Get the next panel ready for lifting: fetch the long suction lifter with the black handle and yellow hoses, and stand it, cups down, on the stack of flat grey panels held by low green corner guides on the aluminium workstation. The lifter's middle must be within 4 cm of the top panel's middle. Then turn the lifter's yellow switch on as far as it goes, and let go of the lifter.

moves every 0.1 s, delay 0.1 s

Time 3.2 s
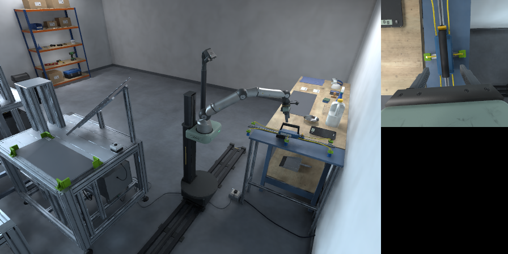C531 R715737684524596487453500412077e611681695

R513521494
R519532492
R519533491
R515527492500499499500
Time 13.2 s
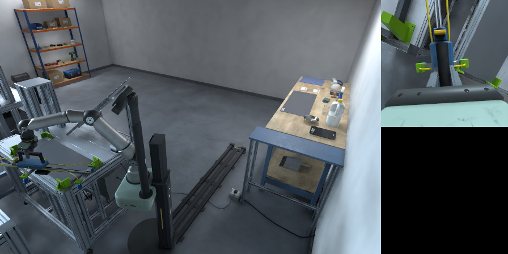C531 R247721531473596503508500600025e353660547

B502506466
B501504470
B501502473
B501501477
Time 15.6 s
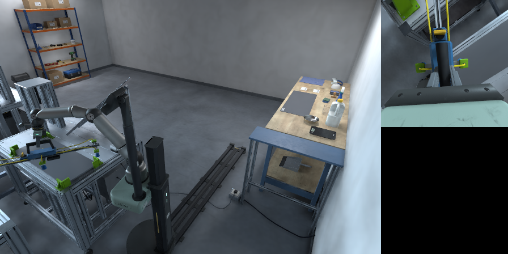C531 R243723560478597487449500586025e347667566

R495499508501470499500
R494503508501470499500
R495507509501470499500
R498512513501470499500
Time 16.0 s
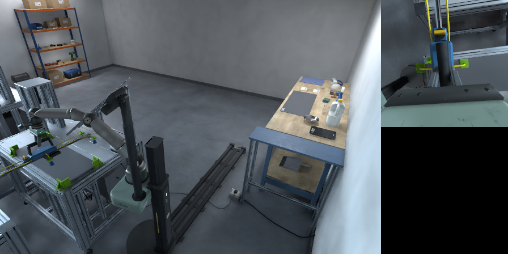C531 R240725564488597480414500551024e338677571

R501516519501470500500
R506518526501470500500
R510518532501471500500
R513518535500471500500
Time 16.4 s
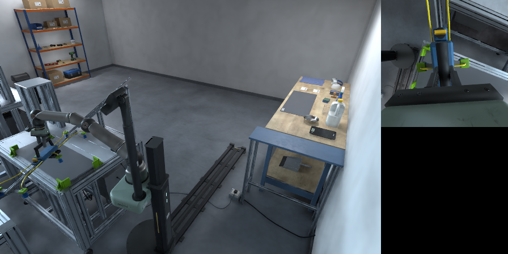C531 R241734573498597478400500505025e331689574

R515518537500470500500
R516519537501470500500
R516520535501470500500
R514520530500472499500
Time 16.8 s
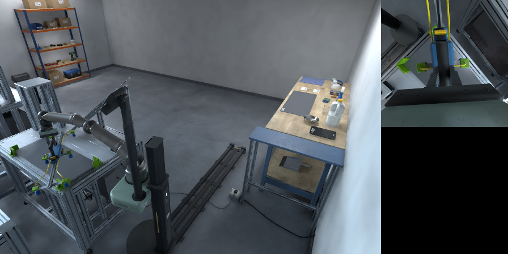C531 R247744590509597479409499458025e329697581

R511520524500475499500
R508519517501478500500
R506518511501482500500
R503517506500486500500
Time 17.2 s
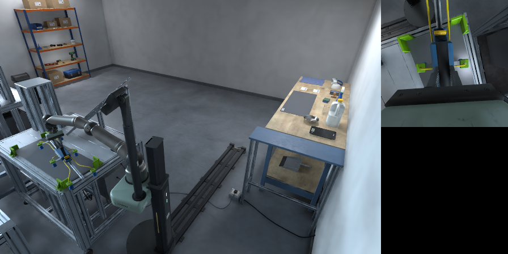C531 R251755599517597485433500426025e329703585

R502516503500490500500
R502513502500493500500
R501511501500496500500
R501508500500498500500
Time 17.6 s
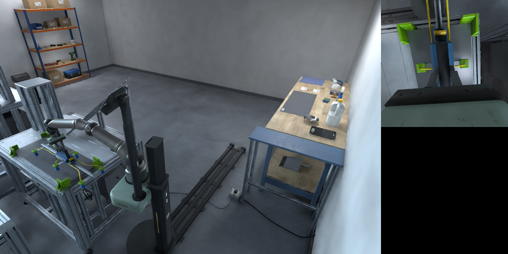C531 R251764601519597487445499416025e329705587

R502506499
R503502499501500500500
R502501500
R504503505
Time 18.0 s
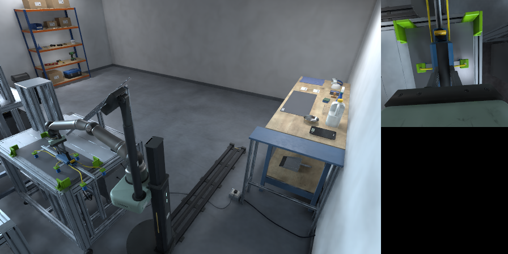C531 R252768601518598488446500416025e329705588

R506506509e504503509
R505505506
hold
hold
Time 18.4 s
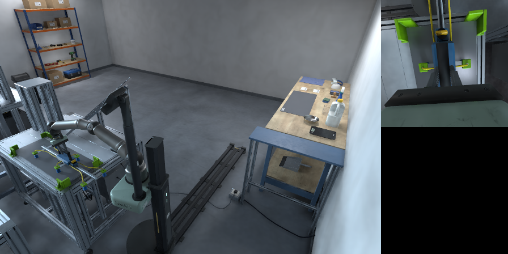C531 R253770603518598487446499416025e331705591

R501501501
hold
R500496500500501500500
hold
hold
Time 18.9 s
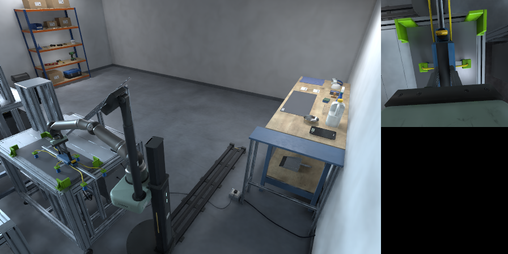C531 R253770603518597487446499416025e331705591

hold
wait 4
R500495500500501500500
hold
hold
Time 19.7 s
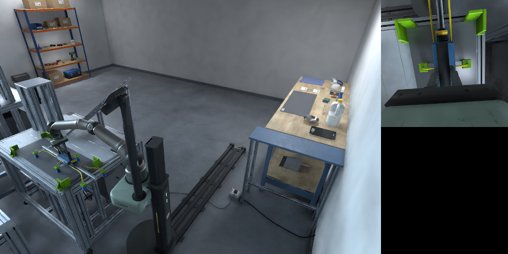C531 R253770603518597487445499416025e331705591

hold
hold
R501500500500499500517
hold
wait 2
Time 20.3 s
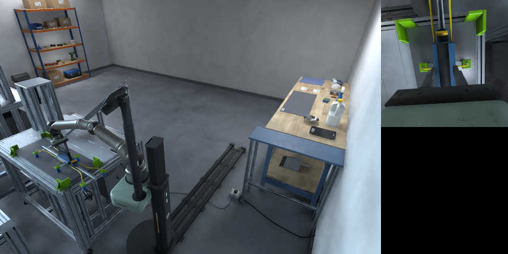C531 R253769603518597487446499416042e331705591

R500502500503499503500
R498504502508499509500
R497503504512500516500
R495501504515500523500
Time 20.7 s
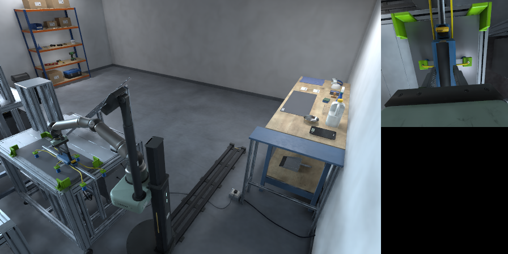C531 R253771604509599495446501416042e334700593

R494497503517500527500
R494495503518500528500
R495496503517500526500
R497496501514500523500
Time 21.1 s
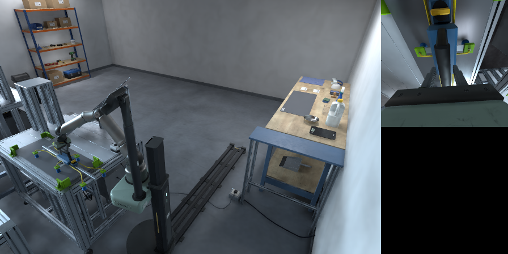C531 R250770606470593521446501416042e348678591

R497496501512500520500
R497496501510499516500
R498496499507499511500
R499497500505500508500e493494468
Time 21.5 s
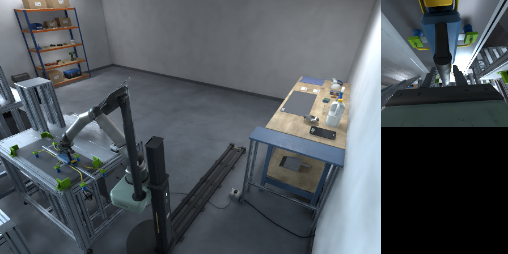C531 R249768606446577534447500415042e350667574

R500498501505501507500e496498482
R500499500505501507500
R499498499503500506500
hold
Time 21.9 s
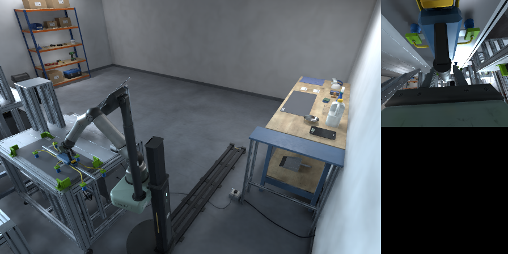C531 R249768606438568540446500416042e349665566

hold
hold
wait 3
R499501500
hold
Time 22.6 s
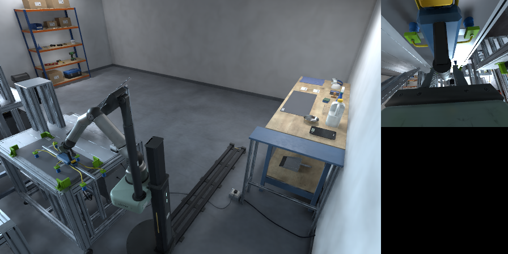C531 R249767606437567540446500416042e350665568

hold
hold
R500500500500500500460
R500500500500500500460
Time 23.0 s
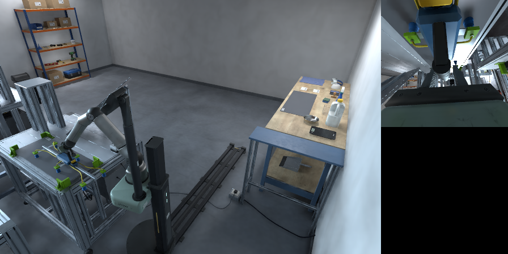C531 R249768606437567540446500416040e349665568

R500500500500500500474
hold
R500499500
R499493500
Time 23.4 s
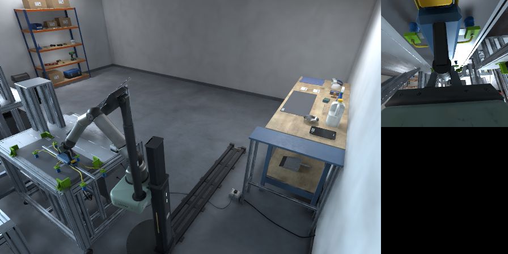C531 R249768606438567540446500416025e349665568

R497485502
R493473504
R489464507e504491483
R482461510e503497502
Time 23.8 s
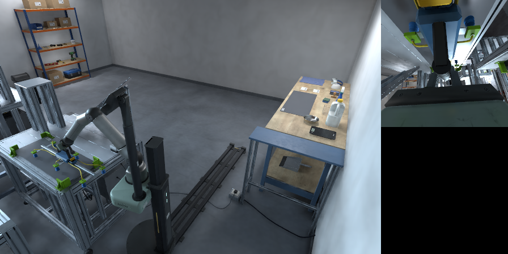C531 R247761607438568539446500416025e350664564

R475464514501500501500e503504524
R469474520501499501500e495515533
R461484523e485525533
R456491524
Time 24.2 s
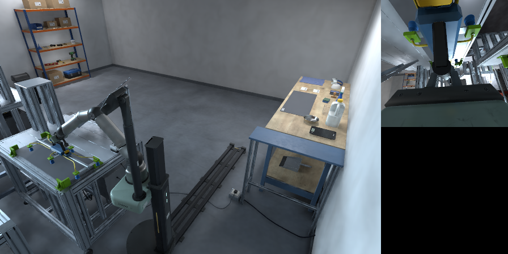C531 R234750615439568540446501416025e350666572

R455492525500498502500
R456493526
R456493525501499502500
R463501521
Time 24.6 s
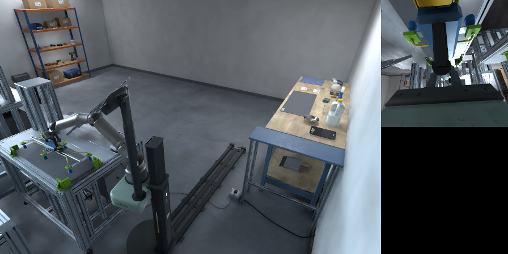C531 R215749626438568538447500415025e339685585

R474511514
R485518507
R494519500
R499518498
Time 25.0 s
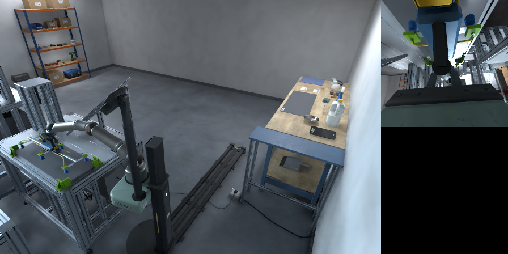C531 R204757632437567539447500415025e329704587

R501517497
R501513498
R501507498
R502504501
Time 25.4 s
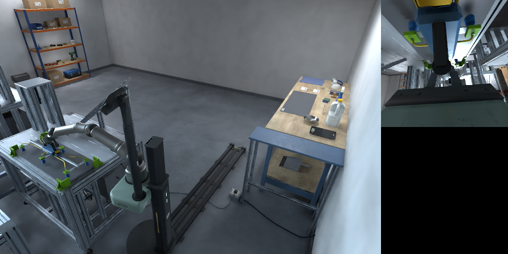C531 R204765632436567539448500415025e328707587

R505505504
R506503505
R504499503500501499500
hold
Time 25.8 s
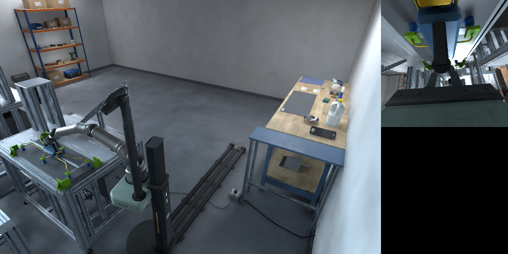C531 R205767633436567539448500415025e328708588

hold
R501497499500500500500
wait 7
R501499500500500500520
hold
hold
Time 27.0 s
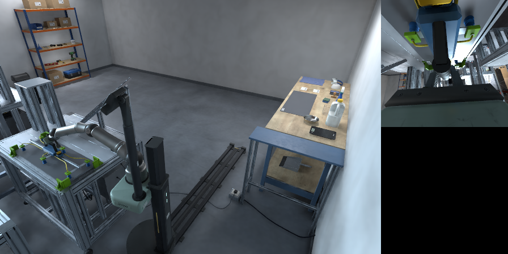C531 R205767633436566539448500415044e328708588

R500504499
hold
R505493497
R511480494500501499500
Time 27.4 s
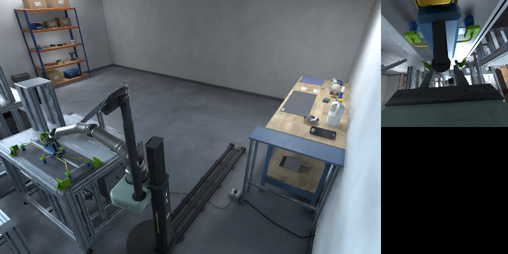C531 R205767633436567539448500415045e328708588

R517472491496506499500
R520475488491513500500
R521482487486521500500
R521488486482527500500
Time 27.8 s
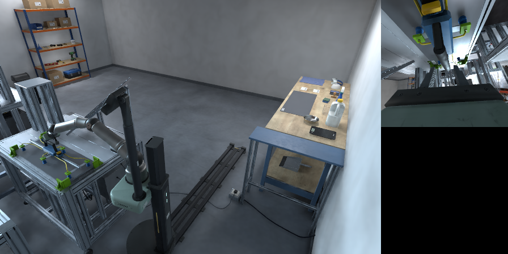C531 R213756629442570541436492423045e333695586

R521495486480529500500
R522498486479530500500
R522499486479530499500
R521501486480529499500
